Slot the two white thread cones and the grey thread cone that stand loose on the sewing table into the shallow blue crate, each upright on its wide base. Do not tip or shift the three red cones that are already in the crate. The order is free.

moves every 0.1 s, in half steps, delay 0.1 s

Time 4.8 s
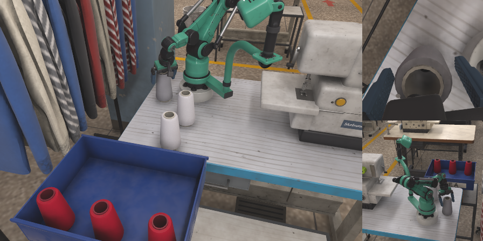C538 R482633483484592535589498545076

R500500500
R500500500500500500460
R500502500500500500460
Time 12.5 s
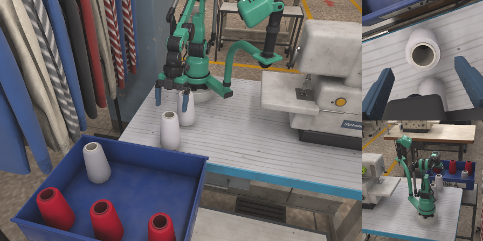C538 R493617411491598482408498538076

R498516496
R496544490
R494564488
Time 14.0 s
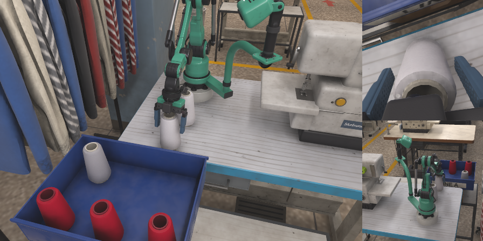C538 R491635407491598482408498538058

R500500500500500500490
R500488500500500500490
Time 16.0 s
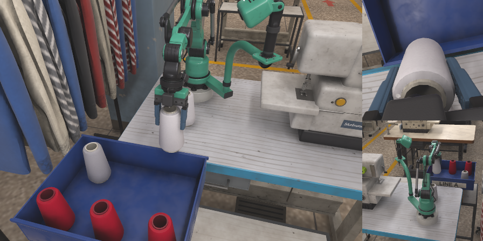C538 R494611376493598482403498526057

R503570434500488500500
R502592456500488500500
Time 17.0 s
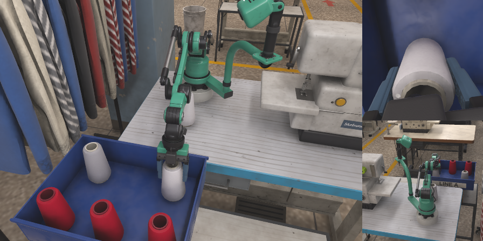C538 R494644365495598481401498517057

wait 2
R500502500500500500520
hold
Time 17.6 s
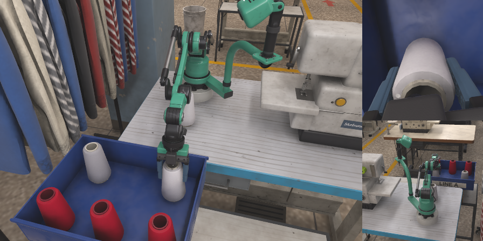C538 R494644365495598481401498517069

hold
hold
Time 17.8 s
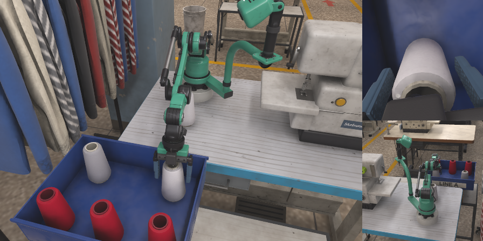C538 R494644365495598481401498517076

R500482502
R502454508
R504428518
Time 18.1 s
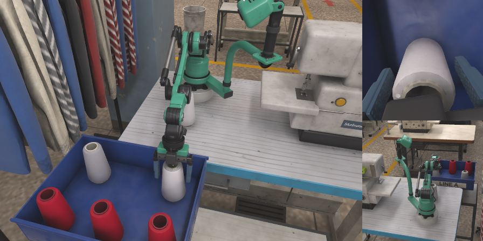C538 R494642366495598481401498517076

R504410532
R507408552500502500500
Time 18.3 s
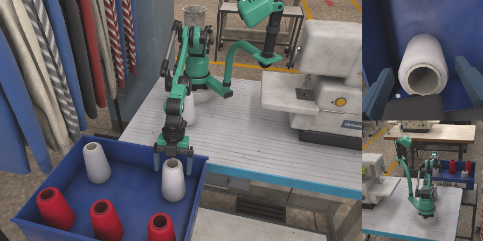C538 R495633368495598481401498517076

R511416570
R513426584500502500500
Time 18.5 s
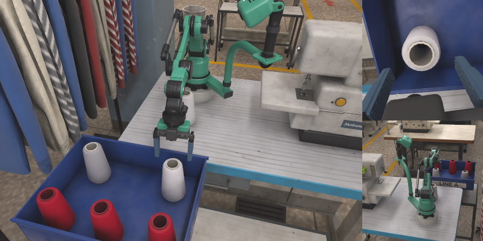C538 R496624374495598481402498518076

R513436590500502500500
R513450596
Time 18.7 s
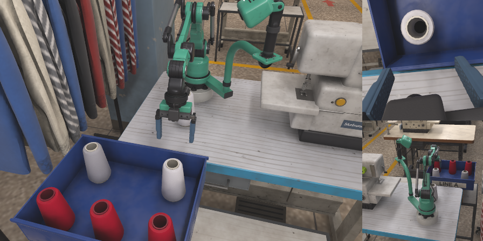C538 R497616383495598481402498518076

R511462604502502500500
R513474608502504500500
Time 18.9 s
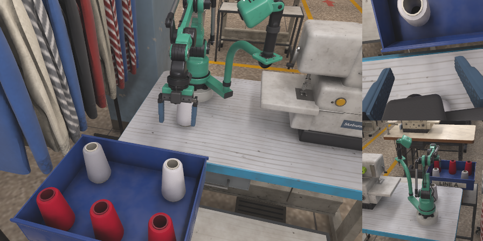C538 R499611393495598480402498519076

R515484610
R517496612500502500500
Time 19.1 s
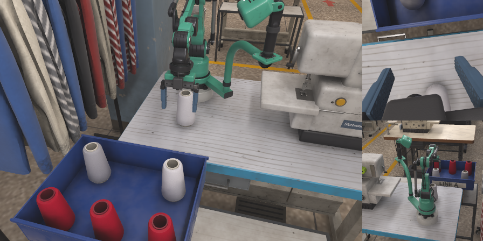C538 R500609404494598481402498520076

R515508612
R515522610500502500500
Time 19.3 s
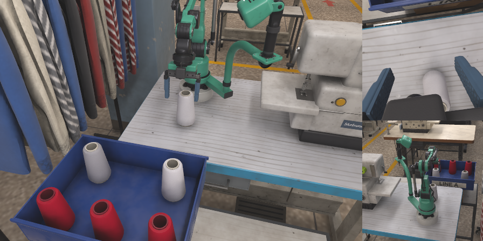C538 R502609416494598480402498521076

R513534604
R513538592502502500500
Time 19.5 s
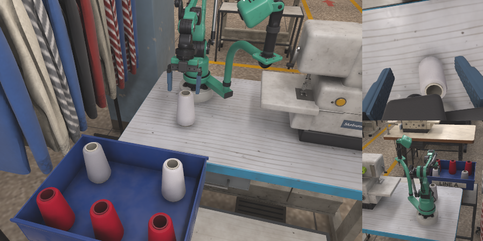C538 R504611427494598480402498521076

R511534576
R507524552
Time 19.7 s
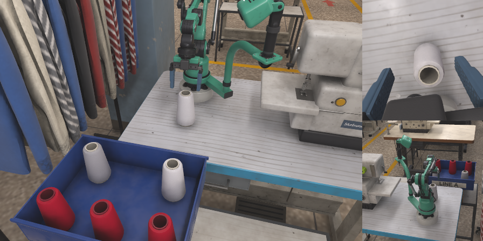C538 R505615436494598481402498522076

R502510524
hold
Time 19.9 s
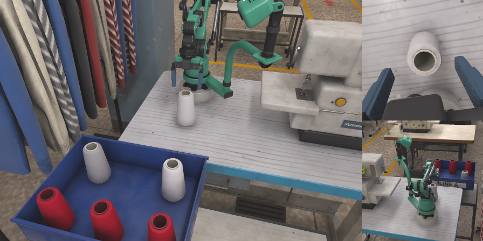C538 R506617441494598481402498522076

hold
hold
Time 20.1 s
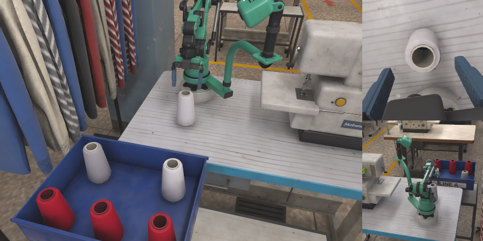C538 R506617441494598481402498522076

R498530494
R496558488
R494568486
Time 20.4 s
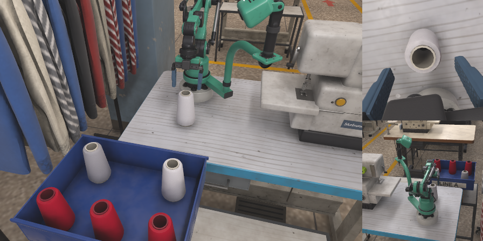C538 R505621440494598481402498522076

R494562486
R496550488
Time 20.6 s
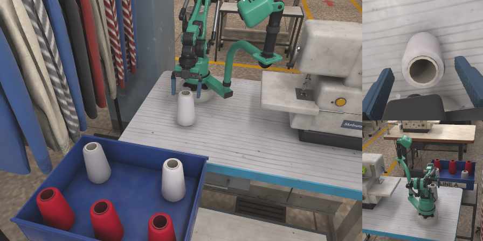C538 R505628439494598481402498522076

R498536492
R500522496
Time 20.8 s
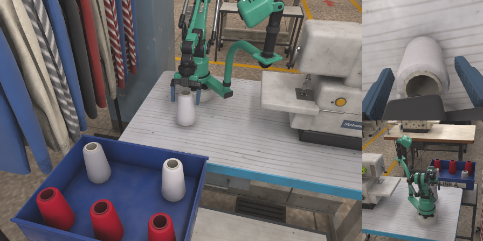C538 R504633438494598481402498522076

R500508500
hold
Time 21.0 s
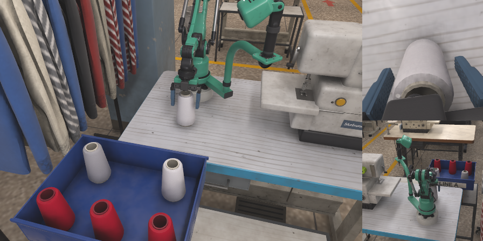C538 R504635437494598481402498522076

R500498500500502500460
R500500500500500500460
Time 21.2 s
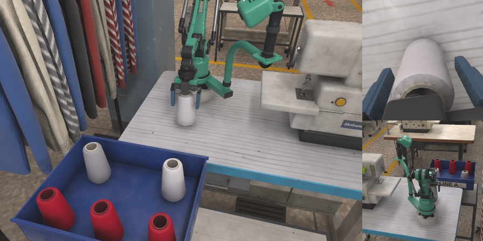C538 R504635438494598481402498522076

R500500500500500500460
hold
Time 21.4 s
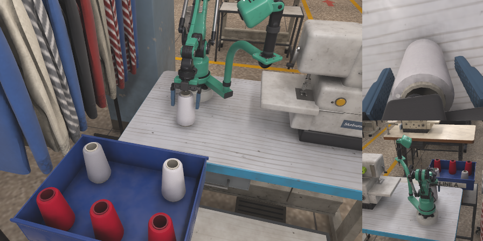C538 R504635438494598481402498522070

R500500500500500500460
R500500500500500500490
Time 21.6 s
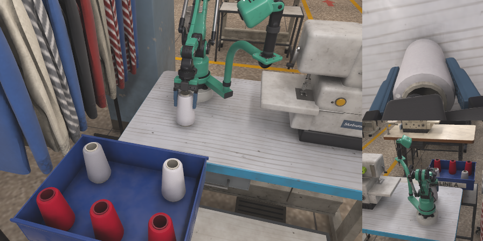C538 R504635437494598481403498522055

R500496500500500500490
R500476498500500500490
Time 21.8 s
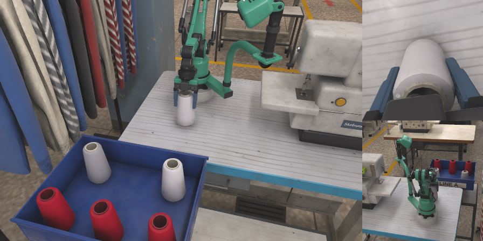C538 R504635437494598481403498522055

R500454498
R500440500
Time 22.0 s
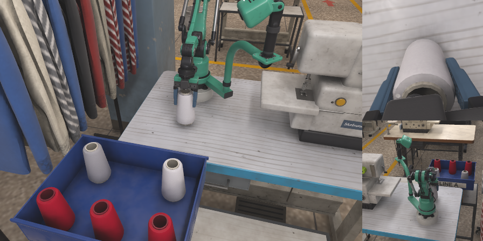C538 R504630437494598481403498522055

R500442500
R500464500
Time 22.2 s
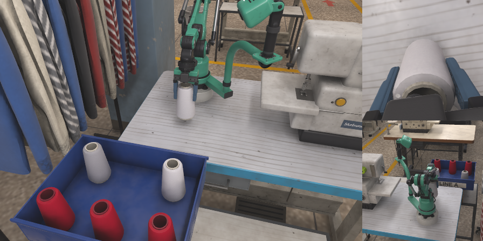C538 R504624437494598481403498522055

R500486500
hold
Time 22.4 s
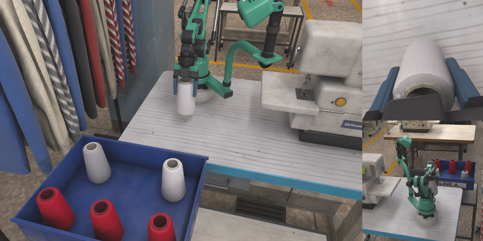C538 R504622437494598481403498522055

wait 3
R484484470500502500500
R465468438500504500500
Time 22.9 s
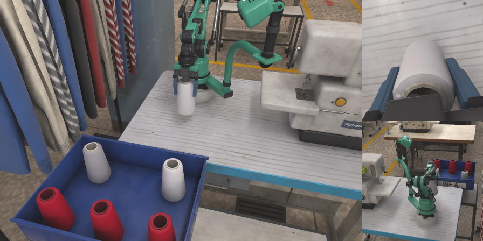C538 R504622437494598481403498522055

R451460417500506500500
R447462409500506500500
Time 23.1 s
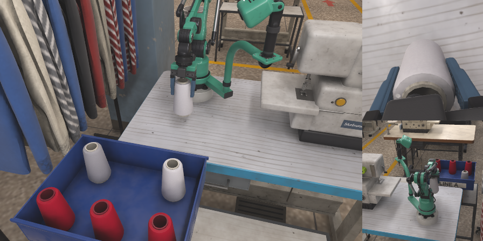C538 R500618429494598482403498524055

R445464405500506500500
R443468405498508500500
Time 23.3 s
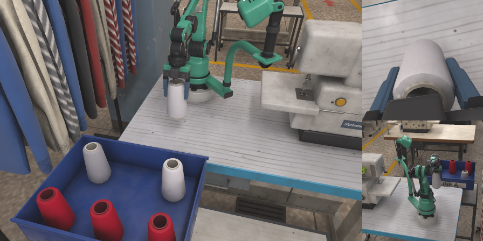C538 R494614419494598482404499526055

R441474403498508500500
R441478401500508500500
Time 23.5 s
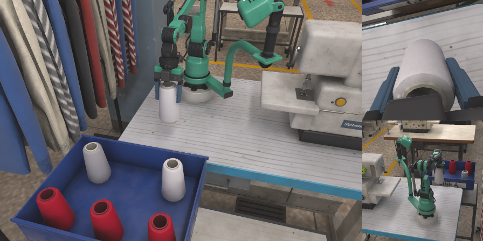C538 R488611410493598482404499529055

R439486399500508502500
R435494397498508502500
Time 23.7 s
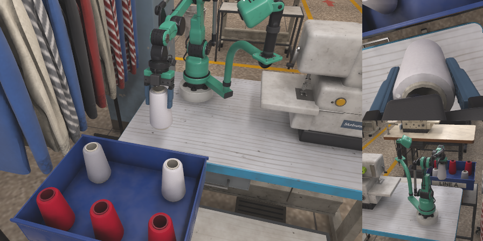C538 R482609399493598482405499532055

R437510401498508500500
R443528409500508500500
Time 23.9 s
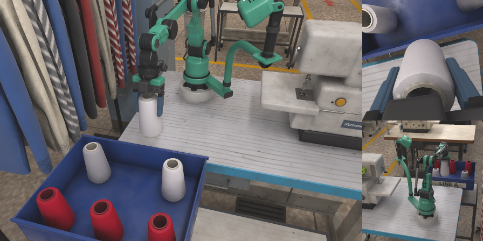C538 R475609389492598482406499534055

R453560427500506500500
R463588442498506500500
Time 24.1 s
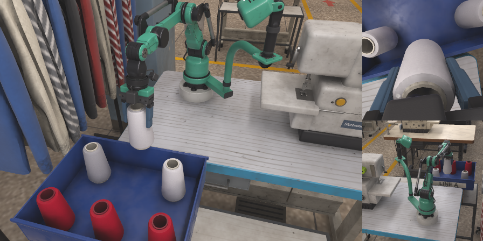C538 R469613380492598483407499537055

R478602464498506500500
R486604480
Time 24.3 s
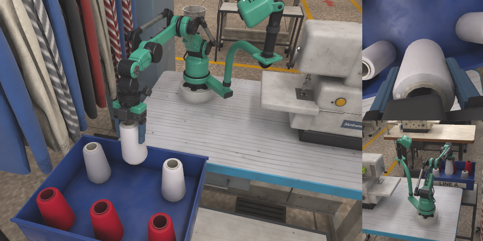C538 R466623375492598482408499539055

R494586492
R500572498
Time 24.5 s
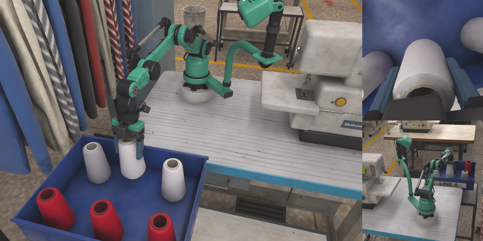C538 R464634373491598482408499540055

R502550500
R502536502
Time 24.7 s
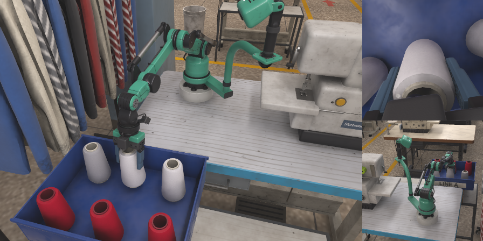C538 R465641373491598482408499540055

R500518502
hold
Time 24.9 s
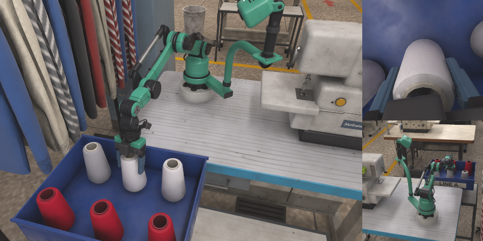C538 R465644373491598482408499540055

hold
R500502500500500500521
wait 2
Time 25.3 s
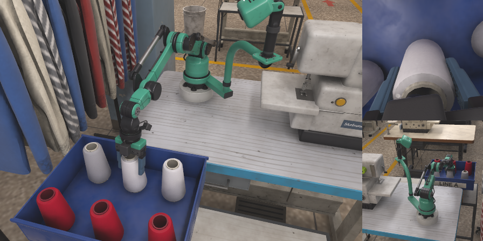C538 R465644373491598482408499540055

hold
hold
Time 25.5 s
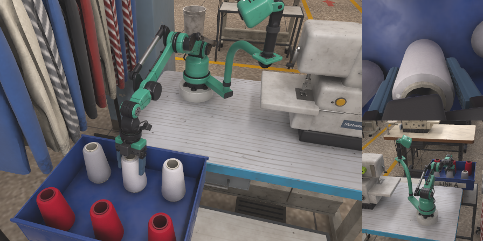C538 R465644373491598482408499540076

hold
R500488502
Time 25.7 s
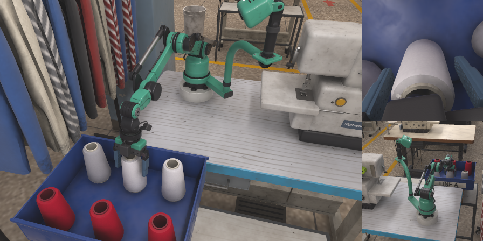C538 R465644373491598482408499540076

R502464506
R506438510
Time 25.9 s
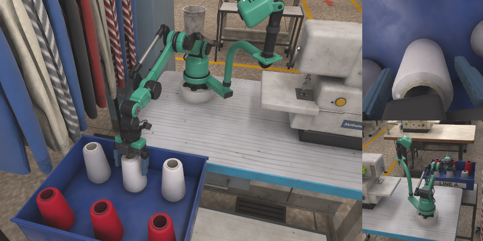C538 R465641374491598482408499540076

R510418514
R510406518
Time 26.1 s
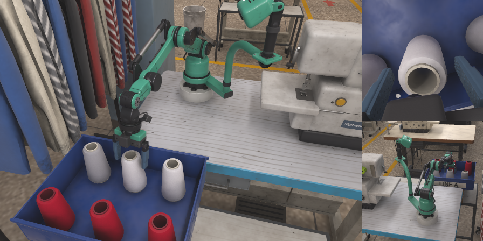C538 R466633375491598482408499540076

R508404518
R508410516
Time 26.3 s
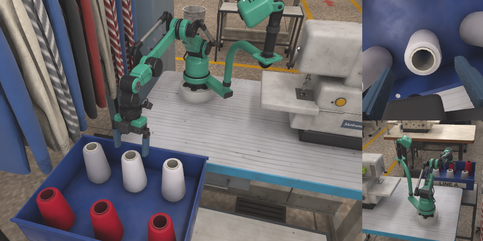C538 R467622377491598482408499540076

R506424512
R504448508
